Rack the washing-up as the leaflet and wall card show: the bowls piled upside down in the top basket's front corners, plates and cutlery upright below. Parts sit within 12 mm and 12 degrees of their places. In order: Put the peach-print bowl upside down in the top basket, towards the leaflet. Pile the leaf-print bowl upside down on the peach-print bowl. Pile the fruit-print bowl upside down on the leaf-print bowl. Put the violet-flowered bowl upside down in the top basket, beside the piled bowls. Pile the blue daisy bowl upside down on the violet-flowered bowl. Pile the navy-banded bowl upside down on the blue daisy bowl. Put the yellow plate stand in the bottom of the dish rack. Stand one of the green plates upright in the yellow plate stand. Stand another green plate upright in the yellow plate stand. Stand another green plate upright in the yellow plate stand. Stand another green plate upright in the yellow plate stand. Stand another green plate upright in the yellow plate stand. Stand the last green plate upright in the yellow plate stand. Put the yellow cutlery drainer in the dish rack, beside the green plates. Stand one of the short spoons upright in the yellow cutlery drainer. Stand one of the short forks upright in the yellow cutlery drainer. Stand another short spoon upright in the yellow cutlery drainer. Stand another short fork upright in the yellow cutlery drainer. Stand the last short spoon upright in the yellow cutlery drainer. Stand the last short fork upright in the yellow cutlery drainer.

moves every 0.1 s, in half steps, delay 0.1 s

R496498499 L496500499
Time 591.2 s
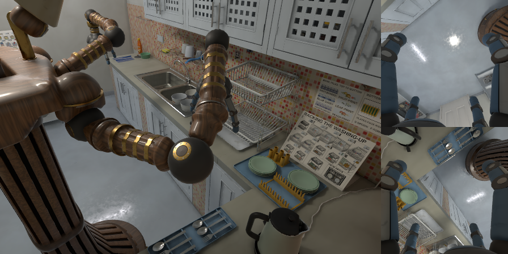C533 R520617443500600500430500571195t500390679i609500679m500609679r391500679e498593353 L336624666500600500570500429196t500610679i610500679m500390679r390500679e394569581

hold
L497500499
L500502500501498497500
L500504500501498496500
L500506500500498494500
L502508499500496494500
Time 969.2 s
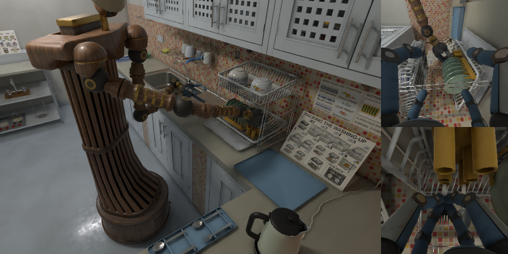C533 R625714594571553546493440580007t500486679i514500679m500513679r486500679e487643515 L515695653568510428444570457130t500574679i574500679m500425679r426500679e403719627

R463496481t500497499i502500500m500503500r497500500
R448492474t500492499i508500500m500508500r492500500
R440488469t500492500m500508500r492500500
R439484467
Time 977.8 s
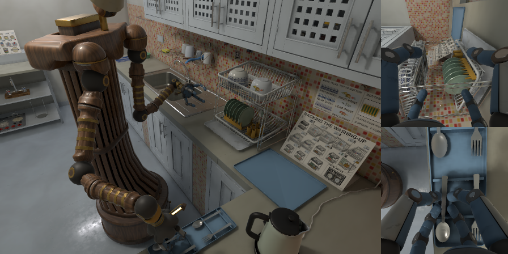C533 R480741395530594517476524406025t500478679i522500679m500522679r478500679e374688442 L515695652568510428444570457130t500574679i574500679m500425679r426500679e403719628

R503504497
R500500500499502498500
R499498503
R499498503500500500500t500503500i498500501m500499501r502501501
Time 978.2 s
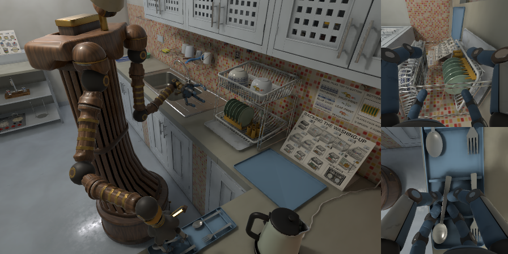C533 R480741394530594516474524407024t500478679i522500679m500521678r478499678e375689443 L515695652568510428444570457130t500574679i574500679m500425679r426500679e403719628

Rt500506500i496500501m500496501r504501501
Ri495500500
Rt500506500i493500499m500495500r505501500
Rt500506500i499500499m500494500r501500500
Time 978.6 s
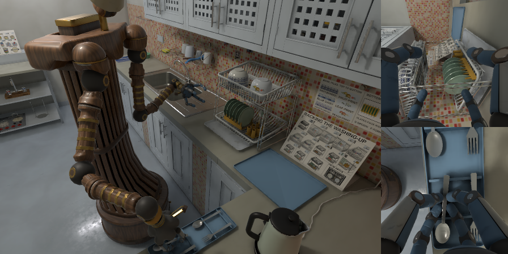C533 R480741394530594516474524407015t500484679i518500679m501518679r482499679e375688442 L515695652568510428444570457130t500574679i574500679m500425679r426500679e403719628

Rt500506499m499499499
Rt500503498i495500497m499495497r506501497
R499500503t500503496i492500496m499493495r509501495
Rt500503497r508501496
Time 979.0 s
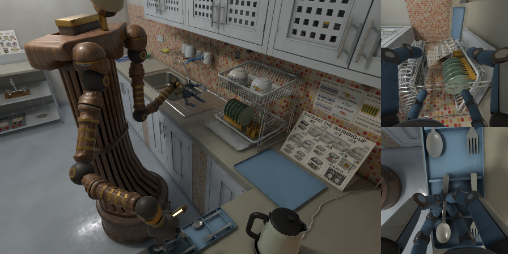C533 R480741394530594516474524407011t500486679i517501678m501517679r483499679e375689442 L515695652568510428444570457130t500574679i574500679m500425679r426500679e403719628

Ri493499497r506501497
Ri495498498m498494497
hold
R497498503
hold
Rr506503497
hold
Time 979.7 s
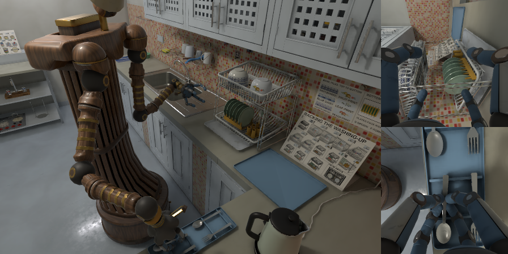C533 R480741395530594516474524407010t500486678i516501678m501516678r484499678e374689443 L515695652568510428444570457130t500574679i574500679m500425679r426500679e403719628

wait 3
R499492503
R499484503
R498472501i495497498m497494497r506504497
R497462499
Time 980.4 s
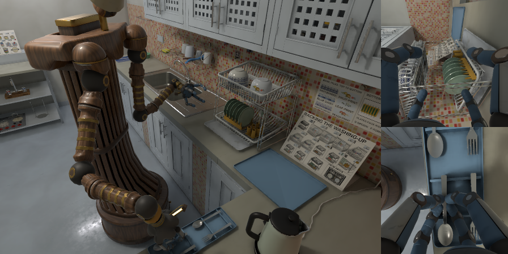C533 R480738394530594516474524406009t500487678i515500678m502516678r484499678e374688442 L515695652568510428444570457130t500574679i574500679m500425679r426500679e403719628

R496456499e496484484
R497456499e496482482
R497472499t500502499i497497498m495494497
hold
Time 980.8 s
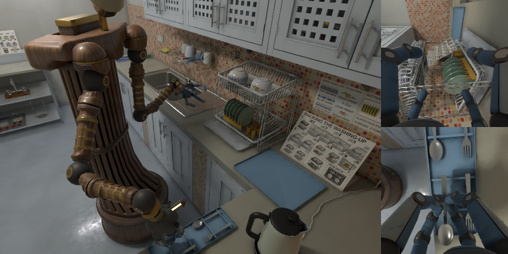C533 R480731394530594516474524406010t500487678i514500678m502516678r484500678e374685439 L515695652568510428444570457130t500574679i574500679m500425679r426500679e403719628

hold
hold
R499466522497486499500
R502438542495470498500
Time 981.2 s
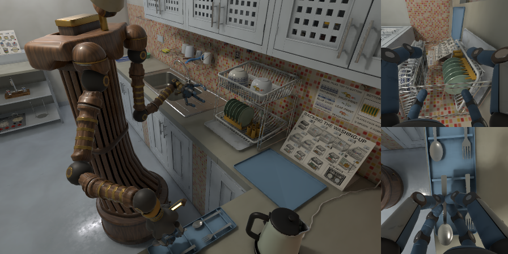C533 R480728396530594517478524405010t500487678i515500678m501516678r484499679e373685439 L515695652568510428444570457130t500574679i574500679m500425679r426500679e403719628

R509442559491466493500
R517460570487468488500e489510510
R522472579484470486500e485518518
R524476583484472485500e490522525
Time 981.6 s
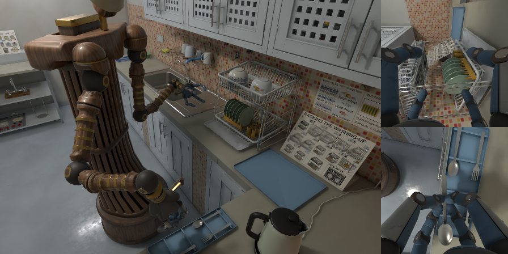C533 R483718410533593515504514401010t500487678i515500678m501516678r484499679e371687441 L515695652568510428444570457130t500574679i574500679m500425679r426500679e403719628

R524478583484472485500e491524527
R522478577482472485500e492522524
R524482578482472485500e494522525
R527482582483472483500e497522527
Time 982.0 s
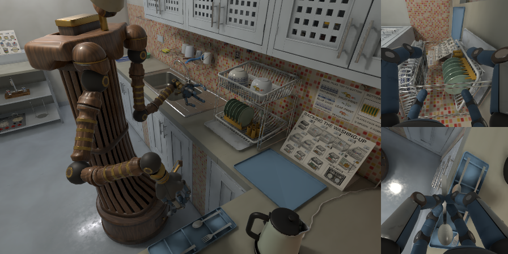C533 R489714427541591509526498403010t500487678i515500678m501516678r484499679e369692447 L515695652568510428444570457130t500574679i574500679m500425679r426500679e403719628

R526482582483470483500e496520525
R525482580482470485500e499516520
R524484578482472485500e501514519
R525486576484472485500e500514517
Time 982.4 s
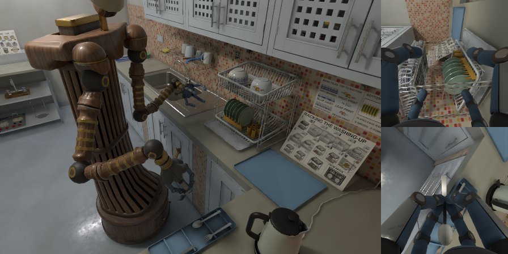C533 R496711445550586507545481413010t500487678i515500678m501516678r484499679e368696452 L515695652568510428444570457130t500574679i574500679m500425679r426500679e403719628

R527486575482472485500e505512513
R531486578482472485500e508508510
R532484582482472485500e511506507
R528482583482472485500e512504504
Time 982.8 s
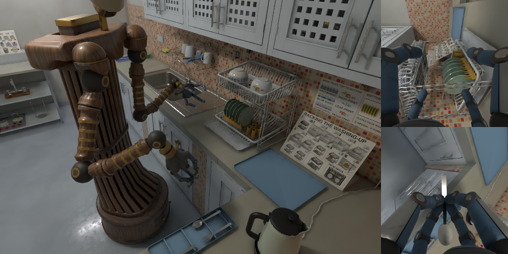C533 R503707462558581506559463429010t500487678i515500678m501516678r484499679e370698454 L515695652568510428444570457130t500574679i574500679m500425679r426500679e403719628

R526484584482472485500e511504502
R526488584479472484500e515504501
R529490581479472484500e519502499
R531490578482472485500e524498496
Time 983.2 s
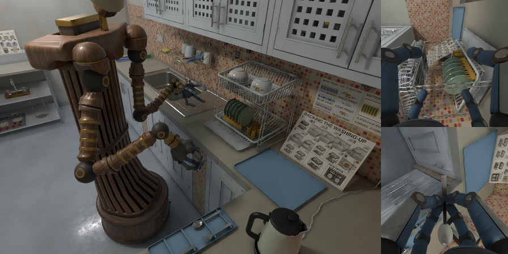C533 R510705480565575507568446450010t500487678i515500678m501516678r484499679e374698454 L515695652568510428444570457130t500574679i574500679m500425679r426500679e403719628

R528490583482472485500
R522494579483474487500
R511496549488484491500
R502496516
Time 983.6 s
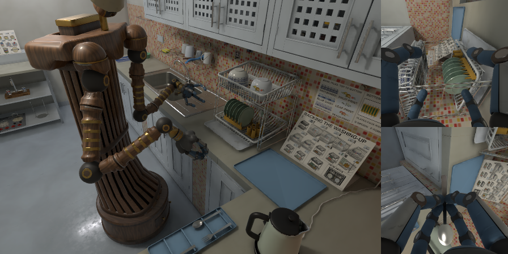C533 R516703495570571510570435469010t500487678i515500678m501516678r484499679e379698453 L515695653568510428444570457130t500574679i574500679m500425679r426500679e403719628

hold
hold
hold
hold
hold
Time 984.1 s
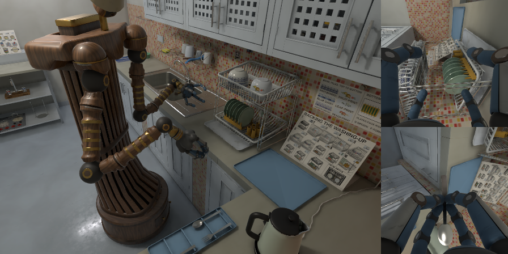C533 R516703495570571510570435469010t500487678i515500678m501516678r484499679e379698454 L515695653568510428444570457130t500574679i574500679m500425679r426500679e403719628

R498500501
hold
hold
hold
R512498538492488495500
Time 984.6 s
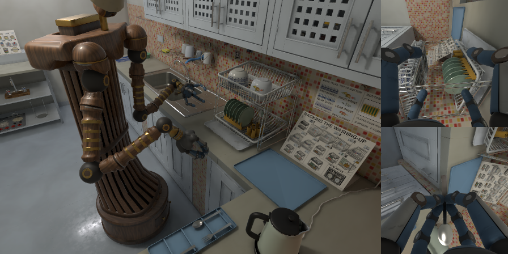C533 R515704495570571510570435469010t500487678i515500678m501516678r484499679e379698454 L515695653568510428444570457130t500574679i574500679m500425679r426500679e403719628

R528498577481476488500
R533496590478472487500
R530492587480472486500
R530490583480472486500
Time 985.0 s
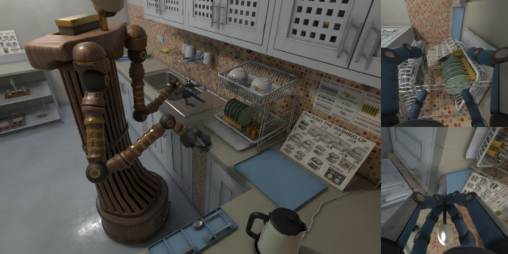C533 R523703513574566515567426493010t500487678i515500678m501516678r484499679e389698453 L515695653568510428444570457130t500574679i574500679m500425679r426500679e403719628

R533492579480470486500e560486491
R536492576481470483500e562480490
R539494573481472483500
R544494569480472486500
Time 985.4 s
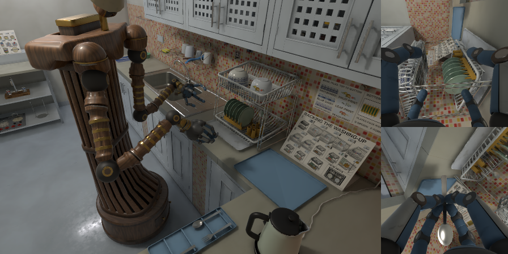C533 R531701530577561521558420519010t500487678i515500678m501516678r484499679e403694452 L515695653568510428444570457130t500574679i574500679m500425679r426500679e403719628

R547494566480472486500
R551496564481470483500
R556498565481470483500
R557496564480472486500t500501499i498497499e585456499
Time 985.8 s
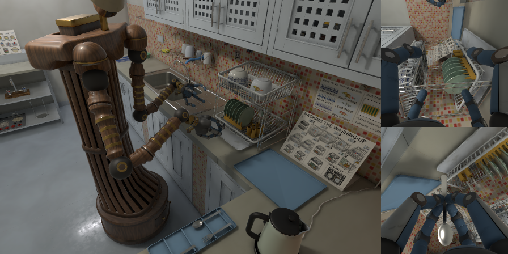C533 R544701545577557529542420543010t500487678i515500678m501516678r484499679e420688452 L515695653568510428444570457130t500574679i574500679m500425679r426500679e403719627

R559494564480472486500e587450500
R564494564482470485500e587448507
R566496563482470485500e587444511
R565496562479472484500e585440518
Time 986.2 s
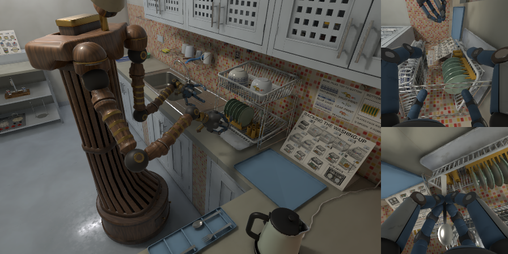C533 R558700560575554538522425562010t500487678i515500678m501516678r484499679e440676453 L515695653568510428444570457130t500574679i574500679m500425679r426500679e403719627

R563498562479472484500e583440523
R565498562482472485500e582436528
R568498558484474486500
R575500554488480490500
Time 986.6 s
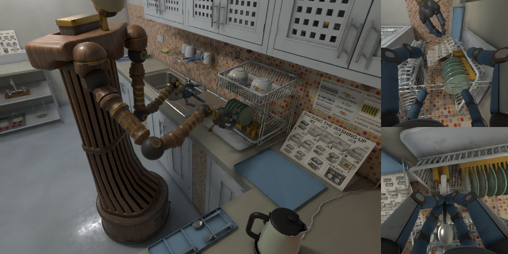C533 R573700574572552545500434575010t500487678i515500678m501516678r484499679e459662460 L515695653568510428444570457130t500574679i574500679m500425679r426500679e403719627

R580504552492488495500
R584506550495494498500
R581508547
R566510540
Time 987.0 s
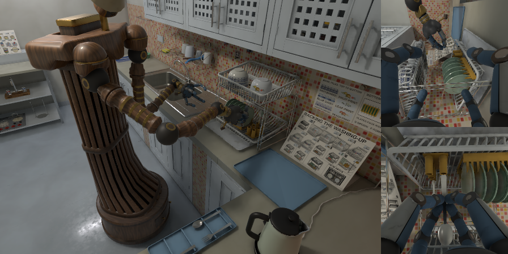C533 R592702587570553548494438578010t500487678i515500678m501516678r484499679e473653475 L515695653568510428444570457130t500574679i574500679m500425679r426500679e403719627

R547508530
R524504513e515492531
Re505496509
hold
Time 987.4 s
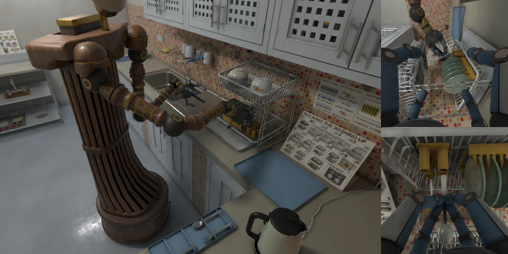C533 R599704591571553547494438578010t500487678i515500678m501516678r484499679e478651483 L515695653568510428444570457130t500574679i574500679m500425679r426500679e403719627

hold
hold
hold
R517500511505502492500
R534504524508504487500
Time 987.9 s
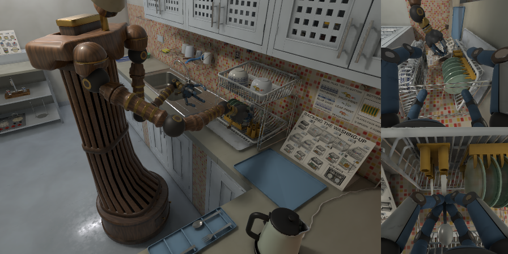C533 R599704591572551547494437578010t500487678i515500678m501516678r484499679e477653484 L515695653568510428444570457130t500574679i574500679m500425679r426500679e403719628

R537508525509504488500
R533506522509504488500
R523510515505504492500
R511514507
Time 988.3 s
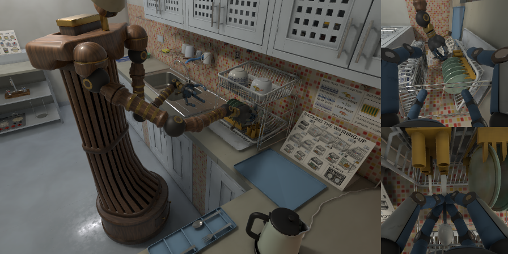C533 R608706597576543548490433574010t500487678i515500678m501516678r484499679e477659494 L515695653568510428444570457130t500574679i574500679m500425679r426500679e403719627

R503516503
R498520501t500501500m496494497r507503497
R492518496499500503500
R489512493496500506500
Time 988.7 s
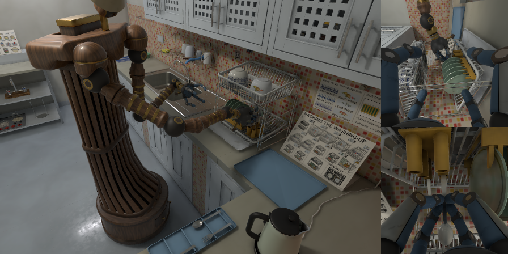C533 R609710598577542548491433574010t500486678i515499678m501516678r484499679e477661496 L515695653568510428444570457130t500574679i574500679m500425679r426500679e403719627

R487506492495500508500
R483504494493500511500
R485504493493500509500t500502499i497502498m498495498r505501497
R487508492495500508500i496502498e515470499
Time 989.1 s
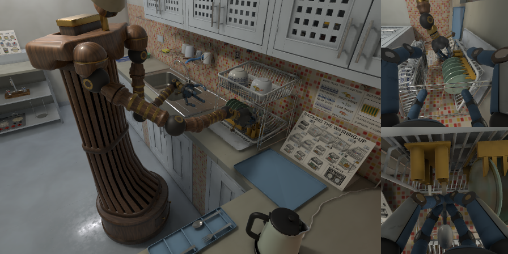C533 R606712596574549546495436577009t500487678i514498678m502516678r484499679e478657494 L515695653568510428444570457130t500574679i574500679m500425679r426500679e403719627

R497496499500500500500e501498504
Re498510507
hold
hold
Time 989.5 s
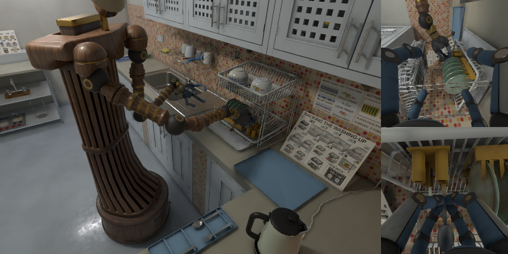C533 R606712596574550546495437577008t500488678i513500677m502515678r485498678e479657495 L515695653568510428444570457130t500574679i574500679m500425679r426500679e403719628

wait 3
R497498499
hold
R492500495499500503500
R488504491498500505500
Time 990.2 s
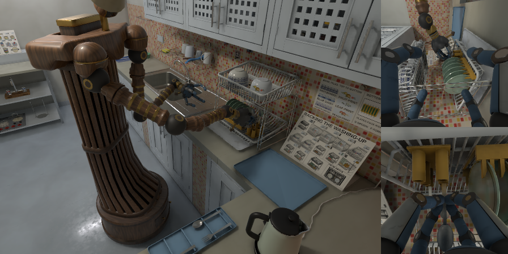C533 R606713596573551545496437577008t500488678i512500677m502515678r485498678e479657494 L515695653568510428444570457130t500574679i574500679m500425679r426500679e403719627

R494512494498500505500
R499518498t500501499i498500499
R500512500t500498500i502500500m498499499r501502499
Rt500491501i508500501m498506500r494502500
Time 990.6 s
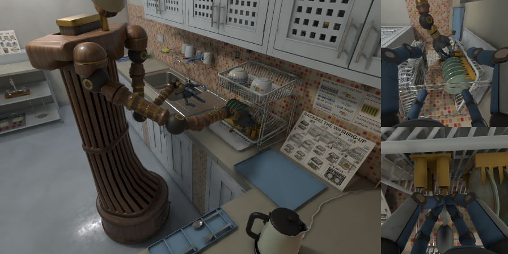C533 R605716595572553545497438578008t500488677i513500677m502515678r485498678e479656495 L515695653568510428444570457130t500574679i574500679m500425679r426500679e403719627

Rt500487502i512500502m498510501r490502501
Rt500489501i511500502m498510501r490502501
hold
hold
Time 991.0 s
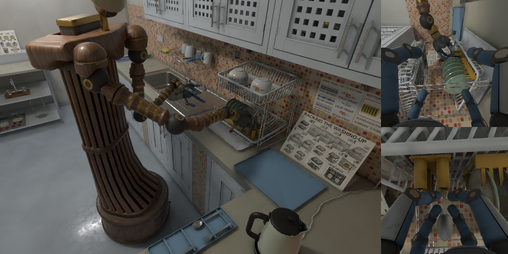C533 R605716595572553545497438578030t500475679i524500679m500525679r475500679e479656495 L515695653568510428444570457130t500574679i574500679m500425679r426500679e403719627

Rm500501500r499500500
Ri501500500
R497496499
hold
R487498492
R476498485
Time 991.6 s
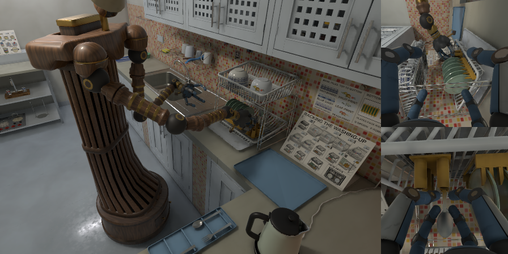C533 R605716595572553545497438578032t500475679i526500679m500526679r474500679e478657494 L515695653568510428444570457130t500574679i574500679m500425679r426500679e403719627

R472498482
R473496484499498498500t500502500i497500500m500497500r503500500
R487494492t500508500i491500500m500491500r509500500
R500490500497496499500i493500500m500493500r507500500
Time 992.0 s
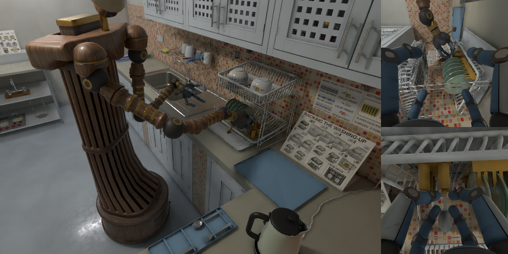C533 R600716592572553545496438578030t500475679i525500679m500525679r475500679e476659489 L515695653568510428444570457130t500574679i574500679m500425679r426500679e403719628

R505486502497496499500t500504498i494500497m500494497r506500497
R504486501497496499500t500501500i497500499m500497499r503500499
Rt500504500i495500500m500495500r505500500
Rt500502501i498500501m500498501r502500501
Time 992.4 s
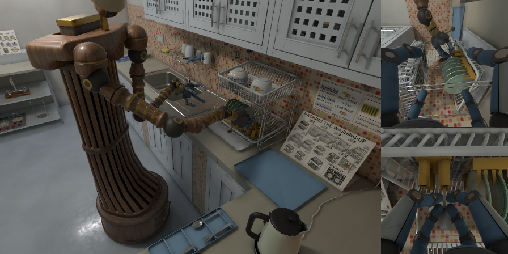C533 R601713592571553546494440580017t500481678i518500678m500518678r482500678e478656489 L515695653568510428444570457130t500574679i574500679m500425679r426500679e403719628

Rt500504500i496500500m500496500r504500500
Rt500502499i496500498m500496498r504500498
Rt500501500i498500500m500498500r502500500
Rt500501499i497500499m500497499r502500499
Rt500503499i496500498m500496498r504500498
R495496498t500500501i499500500m500499500r501500500
Rt500502499i496500498m500496498r504500498
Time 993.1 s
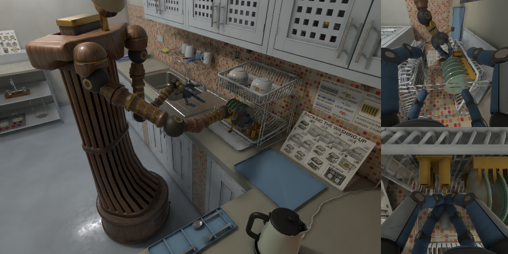C533 R601713592571553546494440580006t500487678i512500678m500512678r488500677e477656488 L515695653568510428444570457130t500574679i574500679m500425679r426500679e403719628

Rt500502499m500496498
Rt500500501i501500501m500501501r499500501
Rt500499501
R500498500
R503498501
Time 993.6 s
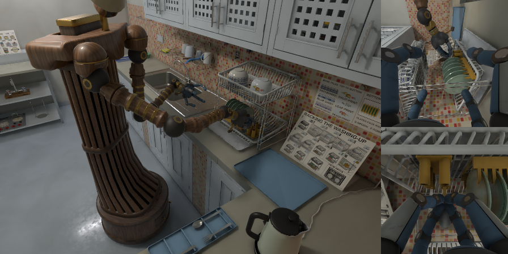C533 R601713592571553546494440579008t500486679i513500679m500514679r486500679e477656489 L515695653568510428444570457130t500574679i574500679m500425679r426500679e403719628

R506498504499500498500
R512498510
R516498514
R515498512
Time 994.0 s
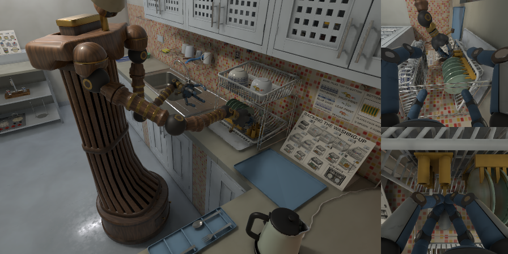C533 R605714595572553546493440580008t500486679i513500679m500514679r486500679e479654492 L515695653568510428444570457130t500574679i574500679m500425679r426500679e403719628

R512496510
R511496507
R510496503500500500500
R506496504e512482517
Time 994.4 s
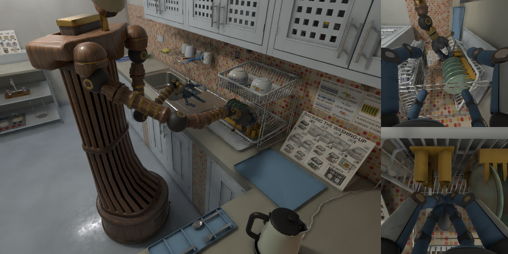C533 R608713597571553546493440580008t500486679i513500679m500514679r486500679e481652496 L515695653568510428444570457130t500574679i574500679m500425679r426500679e403719627

R503496503
R501498502
R499498503
R498496501
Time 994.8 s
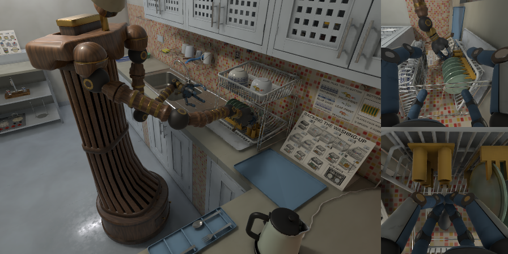C533 R609713597571553546493440580008t500486679i513500679m500514679r486500679e482651498 L515695653568510428444570457130t500574679i574500679m500425679r426500679e403719627

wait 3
R497498499
hold
R500498500
hold
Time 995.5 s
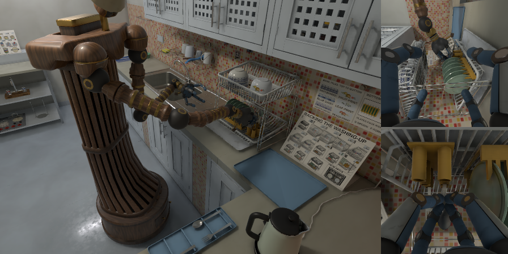C533 R609713598571553546493440580008t500486679i513500679m500514679r486500679e482651498 L515695653568510428444570457130t500574679i574500679m500425679r426500679e403719627

hold
R497498499
hold
R495498498
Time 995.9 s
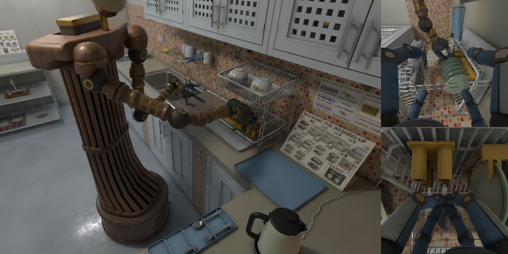C533 R609713598571553546493440580008t500486679i513500679m500514679r486500679e483650499 L515695653568510428444570457130t500574679i574500679m500425679r426500679e403719627

R484498491
R468498482t500498500i503500500m500503500r497500500
R450488467t500492500i509500500m500509500r492500500
R436478457r492500500
